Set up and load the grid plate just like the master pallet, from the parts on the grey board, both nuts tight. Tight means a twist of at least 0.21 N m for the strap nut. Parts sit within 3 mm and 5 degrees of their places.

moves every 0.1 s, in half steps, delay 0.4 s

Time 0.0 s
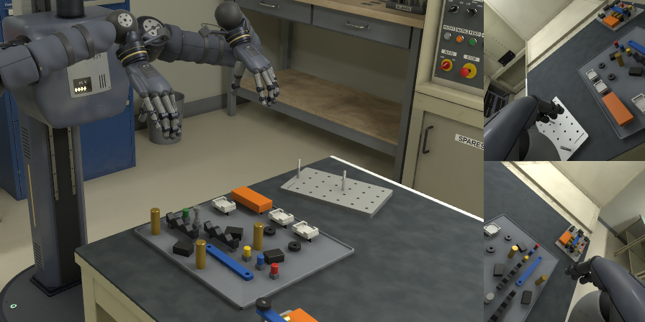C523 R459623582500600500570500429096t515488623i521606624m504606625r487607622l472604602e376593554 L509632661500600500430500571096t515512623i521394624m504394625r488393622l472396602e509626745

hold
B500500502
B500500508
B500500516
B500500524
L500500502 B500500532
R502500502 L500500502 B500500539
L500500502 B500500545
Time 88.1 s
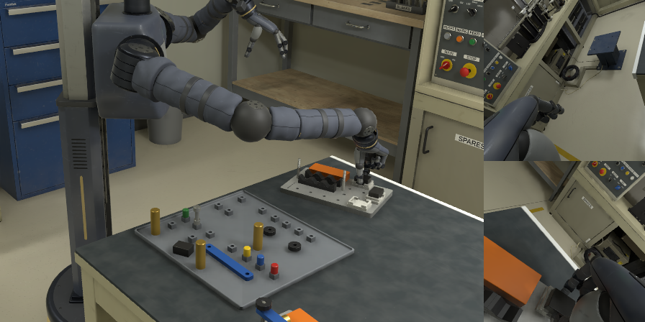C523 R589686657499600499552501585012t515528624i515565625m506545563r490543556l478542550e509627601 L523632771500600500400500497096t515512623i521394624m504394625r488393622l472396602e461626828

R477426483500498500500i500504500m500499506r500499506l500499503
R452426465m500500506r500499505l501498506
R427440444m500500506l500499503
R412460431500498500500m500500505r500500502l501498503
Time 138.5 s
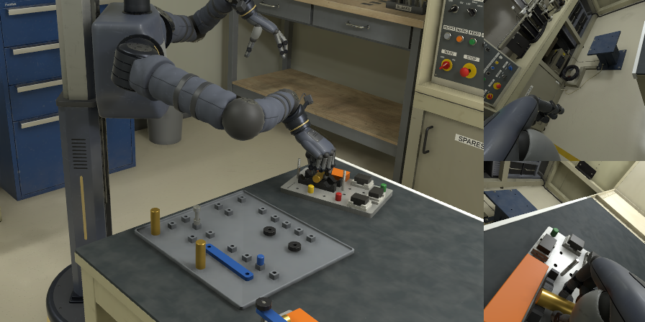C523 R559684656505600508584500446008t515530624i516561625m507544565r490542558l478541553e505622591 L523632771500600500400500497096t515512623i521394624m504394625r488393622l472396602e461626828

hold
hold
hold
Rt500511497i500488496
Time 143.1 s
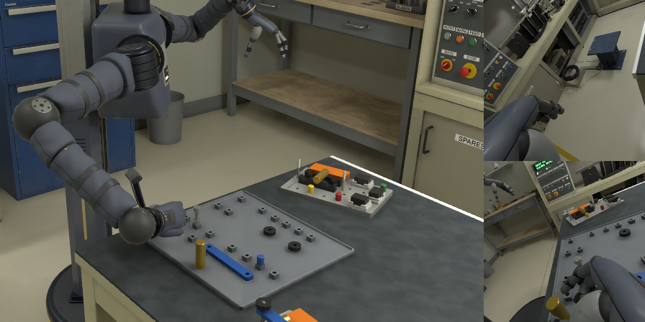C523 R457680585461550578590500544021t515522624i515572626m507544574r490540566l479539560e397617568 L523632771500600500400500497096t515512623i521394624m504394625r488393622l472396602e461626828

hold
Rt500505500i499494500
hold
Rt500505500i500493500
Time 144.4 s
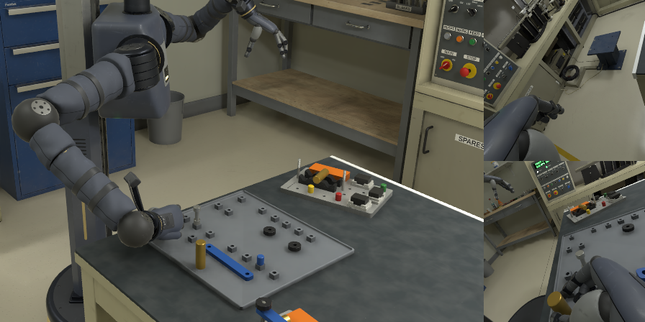C523 R456683586462550578590500544009t515528625i515561626m507544574r490540566l479539559e397618568 L523632771500600500400500497096t515512623i521394624m504394625r488393622l472396602e461626828

Rm500500497r499500497l500500498
R500498500t503524492m500500497r499500497l500500498
R500484500
R502466502m500500497r500501498l500501498
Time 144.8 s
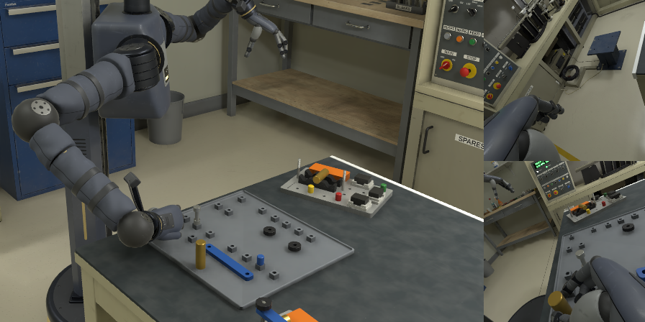C523 R456683586462550578590500544007t515530624i516560625m507544569r491540561l479540556e397618568 L523632771500600500400500497096t515512623i521394624m504394625r488393622l472396602e461626828

R512444507494502500500
R527428512490506501500m500500497r500501498l500501498
R554424525486508501500
R578430536484508501500e506486496
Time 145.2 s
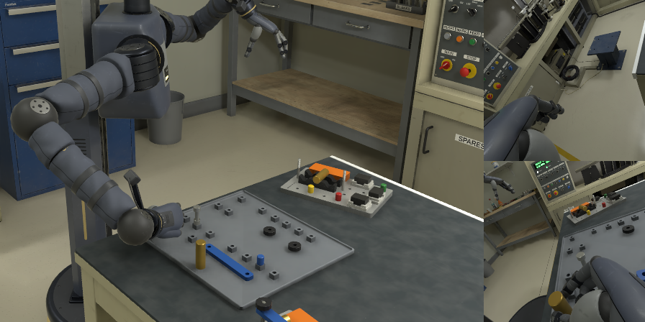C523 R456680586462550578590500544007t515530624i516560625m507544566r490540558l479540553e396617569 L523632771500600500400500497096t515512623i521394624m504394625r488393622l472396602e461626828

R595448543480510501500m500501500r500502499
R605464546474514501500
R607474548470516502500
R607482548464518502500
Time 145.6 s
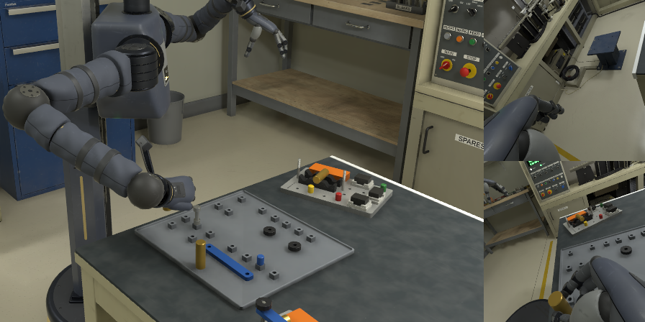C523 R465666591465557574591504540007t515530624i516560625m507544563r490541556l478541551e393612570 L523632771500600500400500497096t515512623i521394624m504394625r488393622l472396602e461626828

R609486550458520502500e574478466
R607488552454522503500e590486465
R603490554452524501500
R599490556450524501500
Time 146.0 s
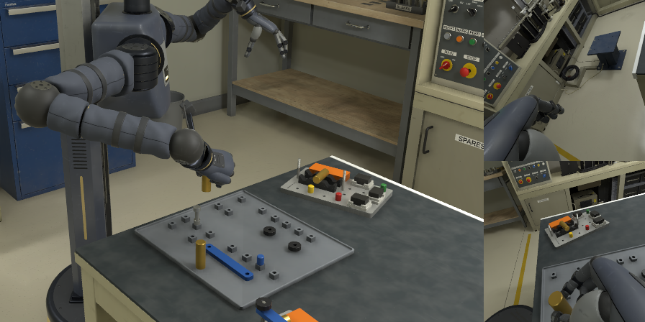C523 R488659601470571564595513529008t515530624i516560625m507545563r490543556l478541551e400608566 L523632771500600500400500497096t515512623i521394624m504394625r488393622l472396602e461626828

R596490559448526501500
R596490559448528501500
R594490559446526501500
R592490563446526501500
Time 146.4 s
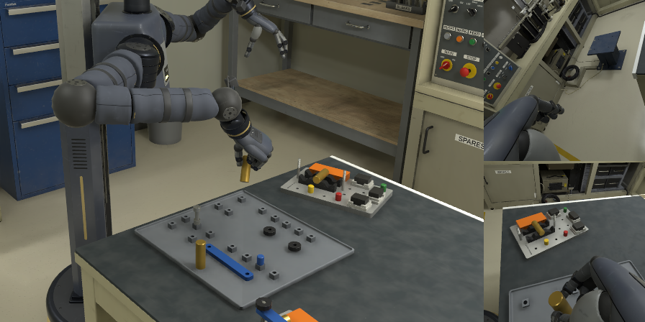C523 R511657612477589539597522507008t515530624i516560625m507545563r490543556l478541551e421604558 L523632771500600500400500497096t515512623i521394624m504394625r488393622l472396602e461626828

R590490571448526501500t505523492e704514596
R590492575450524501500e683494622
R593494579452520503500e654464635 Le502504500
R593498581458518502500e627434647
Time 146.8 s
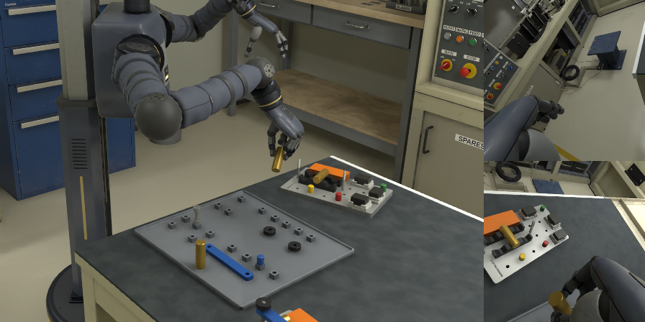C523 R531655624481598506596520480008t515530624i516560625m507545563r490543556l478541551e462611560 L523632771500600500400500497096t515512623i521394624m504394625r488393622l472396602e461626828

R592512575464516502500t501524491e597428649
R590528567470514500500e573442650
R575556552476510499500e549486625
R554578533482508499500t500523492e534534596
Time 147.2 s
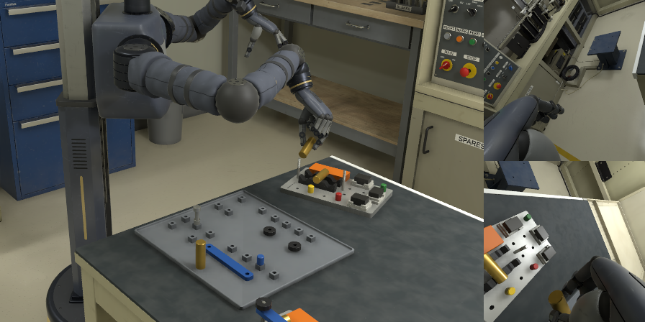C523 R551654640478595476591511459008t518530624i516560625m507545563r490543556l478541551e501609585 L523632771500600500400500497096t515512623i521394624m504394625r488393622l472396602e461626828

R529584514488504499500e520546561
R512576501
R502556496
R500538496
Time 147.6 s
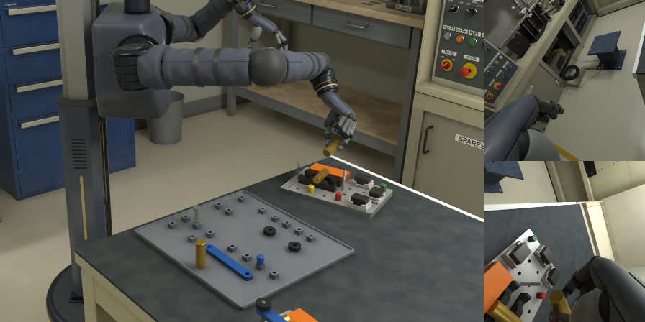C523 R568663654474588460586502449008t518530624i516560625m507545563r490543556l478541551e517599616 L523632771500600500400500497096t515512623i521394624m504394625r488393622l472396602e461626828

R500518498
R500506500
hold
hold
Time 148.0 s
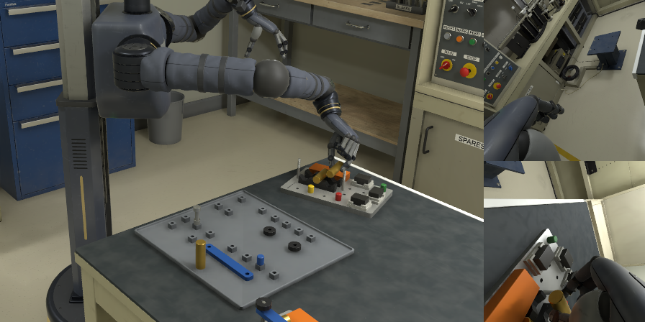C523 R571678655474587457586500448008t517530624i516560625m507545563r490543556l478541551e520609625 L523632771500600500400500497096t515512623i521394624m504394625r488393622l472396602e461626828

hold
R500500500494498504500
R500504500488496509500t499523492i504477491
R498506500484494509500
R500506500484494509500
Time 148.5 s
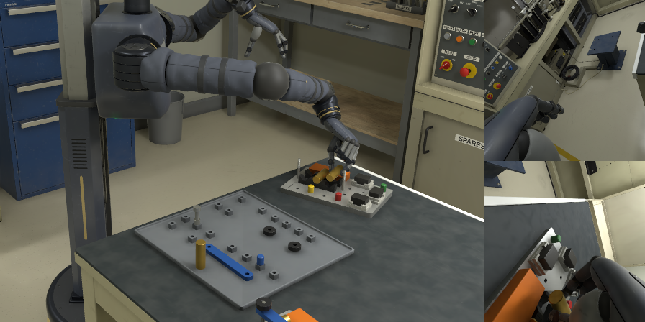C523 R571680655474587457586500448008t517530624i516560625m507545563r490543556l478541551e520610625 L523632771500600500400500497096t515512623i521394624m504394625r488393622l472396602e461626828

R500506500
R500506500t507522492
R498506500
R498508500t510522493i496477490
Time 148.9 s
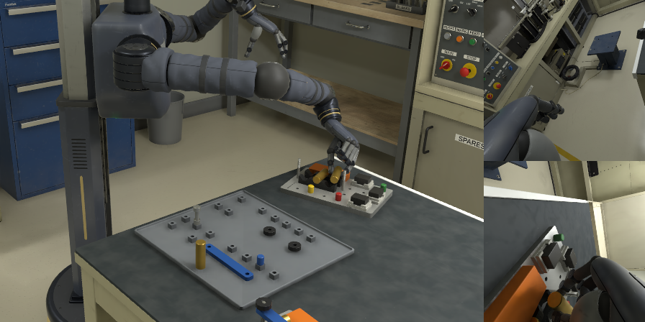C523 R571681655471581449587500451007t513531624i523560626m507545563r490543556l478541551e520611629 L523632771500600500400500497096t515512623i521394624m504394625r488393622l472396602e461626828

R500508500
R500500500500500500500t510522492i495477489
Rt511523492i492477489
Rt513522492
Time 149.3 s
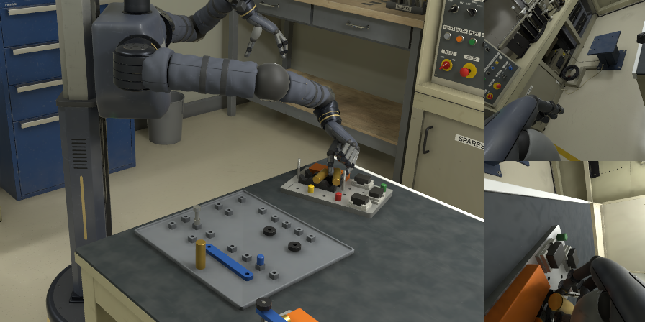C523 R571682654471579447588500452006t512531624i525559626m507545563r490543556l478541551e521613631 L523632771500600500400500497096t515512623i521394624m504394625r488393622l472396602e461626828

Ri500477490
R498496500t503524491i502479491
hold
hold
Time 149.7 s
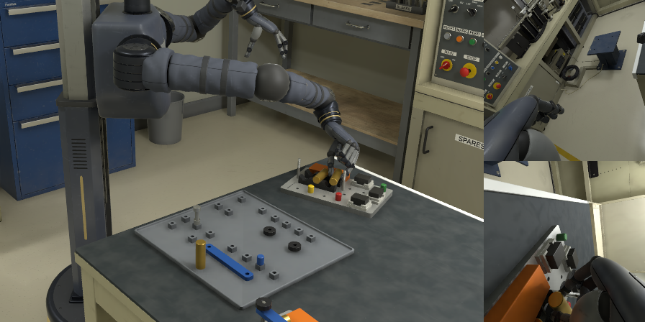C523 R571683654471579446588500452008t517530624i518560626m507545563r490543556l478541551e521613631 L523632771500600500400500497096t515512623i521394624m504394625r488393622l472396602e461626828

R502494502t500523492
R500486502
R500488502t499523492
R500494500
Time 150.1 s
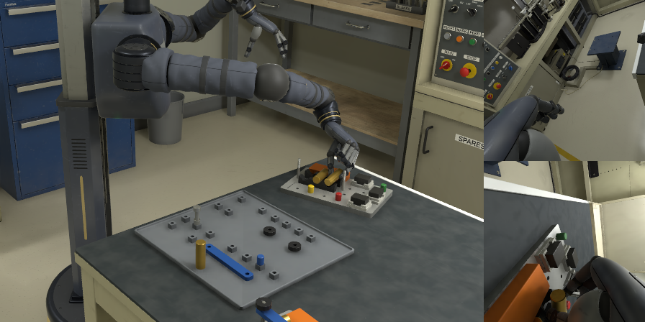C523 R571683654471579446588500452008t521530624i515560626m507545563r490543556l478541551e521613631 L523632771500600500400500497096t515512623i521394624m504394625r488393622l472396602e461626828

Rt497523492
hold
hold
R498500498
